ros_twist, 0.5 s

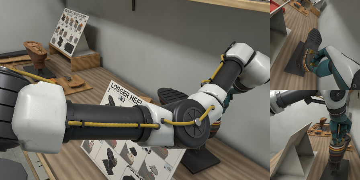R 463 -640 238, 0 0 -100, 92 39 1, 9, tips 16 35 124, 23 60 126, 6 59 125, -10 42 56, -22 42 51. Base. Camera -267 -396 658, 90 4 -44, 7 -100 4

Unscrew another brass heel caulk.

twist: {linear: {x: 0.001, y: 0.000, z: 0.000}, angular: {x: 0.00, y: 0.01, z: -0.48}}
gripper: {position: 0.011}
thumb: {thumb_x: 0.001, thumb_y: -0.040, thumb_z: 0.013}
index: {index_x: 0.003, index_y: 0.024, index_z: 0.006}
middle: {middle_x: 0.001, middle_y: 0.018, middle_z: 0.005}
ring: {ring_x: 0.000, ring_y: 0.000, ring_z: 0.000}
little: {little_x: 0.000, little_y: 0.000, little_z: 0.000}
cmd_vel: {linear: {x: 0.000, y: 0.000}, angular: {z: 0.000}}
